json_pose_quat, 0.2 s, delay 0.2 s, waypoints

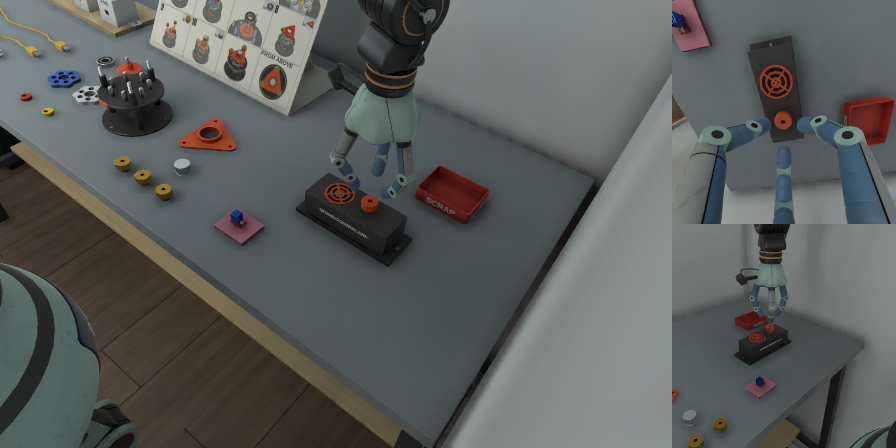R 496 -144 112, 0 0 -100, 83 -56 0, 36, tips 0 -26 147, 22 13 147, -22 13 146. Base. Camera 65 -444 565, 53 44 -73, 69 -72 7
{"arm": {"position": [0.496, -0.144, 0.112], "rotation": [0.000, 0.884, 0.468, 0.003], "gripper": 0.036, "thumb": [0.000, -0.026, 0.147], "index": [0.022, 0.013, 0.147], "middle": [-0.022, 0.013, 0.146]}, "base": [0.000, 0.000, 0.000]}

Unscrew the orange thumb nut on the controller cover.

{"arm": {"position": [0.495, -0.146, 0.076], "rotation": [0.001, 0.886, 0.464, 0.003], "gripper": 0.037, "thumb": [0.000, -0.027, 0.146], "index": [0.023, 0.013, 0.147], "middle": [-0.023, 0.013, 0.147]}}
